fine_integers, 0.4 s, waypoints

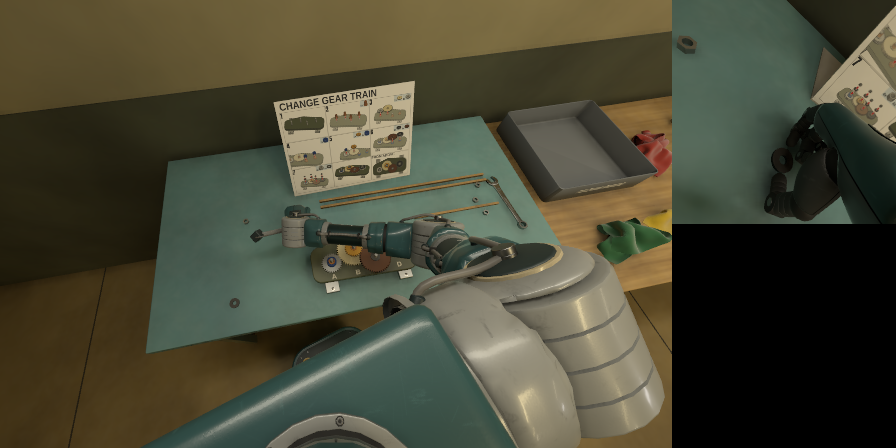R 496 -68 846, 0 -1 -100, 97 -25 0, 20, tips 17 22 107, 17 71 108, 6 43 74, -10 40 66, -21 39 60. Base. Camera 110 -30 1614, 40 -19 -90, -43 -90 0
49589,-6790,84633,24794,19208,-64,2028,1663,2201,10690,1672,7110,10771,621,4347,7411,-969,4011,6606,-2141,3933,5965,0,0,0

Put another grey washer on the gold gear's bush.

49479,-6805,84466,24801,19220,-61,1359,1762,2701,10587,1771,6631,10757,622,4348,7422,-976,4017,6553,-2108,3944,5905,-1,-12,0
